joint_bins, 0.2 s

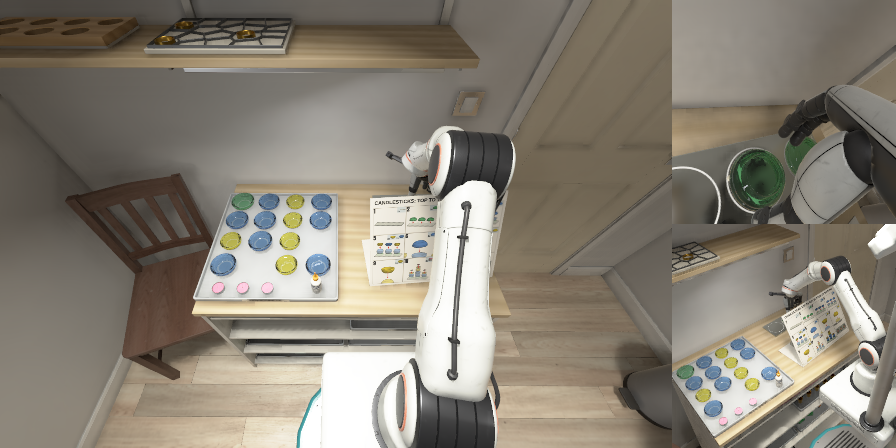R joints 9 46 84 -60 32 71, 787 -174 79, 1 -1 -100, 70 -71 1, 101, tips 21 5 177, 33 128 178, 9 127 178, -14 57 94, -30 55 85. Torso joints 586. Base. Head 0 50. Camera 20 156 828, 64 0 -77, 0 -100 0

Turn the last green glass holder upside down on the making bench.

128 118 132 136 132 117 190 128 128 128 128 128 128 128 128 128 128 128 128 128 128 128 128 128 128 128 128 128
